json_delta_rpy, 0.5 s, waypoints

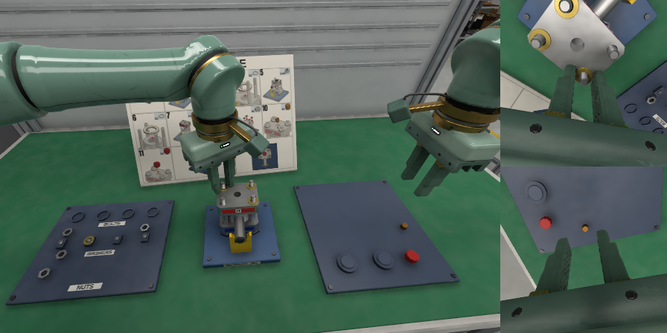R 469 -295 142, 0 0 -100, 100 8 0, 30. L 494 52 111, 0 0 -100, -58 82 0, 19. Base. Camera 184 0 432, 75 0 -67, 0 -100 0

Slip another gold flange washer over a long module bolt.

{"right": {"position": {"x": 0.0, "y": 0.1, "z": 0.0}, "rotation": {"roll": 0.1, "pitch": 0.0, "yaw": 0.1}}, "left": {"position": {"x": 0.5, "y": -0.1, "z": -0.5}, "rotation": {"roll": 0.1, "pitch": -0.1, "yaw": 0.0}, "grip": 0.31}, "base": {"forward": -0.1, "left": 0.0, "turn_left": 0.0}}
